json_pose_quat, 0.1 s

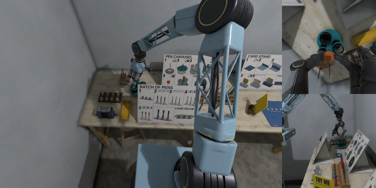R 704 284 171, 5 9 -99, -86 50 0, 28, tips 0 -27 175, 30 94 176, 0 24 177, -30 102 174. Camera 13 209 896, 59 4 -81, 7 -100 0
{"arm": {"position": [0.704, 0.284, 0.171], "rotation": [0.047, -0.498, 0.865, 0.026], "gripper": 0.028, "thumb": [0.000, -0.027, 0.175], "index": [0.030, 0.094, 0.176], "middle": [0.000, 0.024, 0.177], "ring": [-0.030, 0.102, 0.174]}}

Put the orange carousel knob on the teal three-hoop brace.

{"arm": {"position": [0.703, 0.284, 0.170], "gripper": 0.013, "thumb": [0.000, -0.021, 0.173], "middle": [0.000, 0.014, 0.174], "ring": [-0.030, 0.108, 0.170]}}
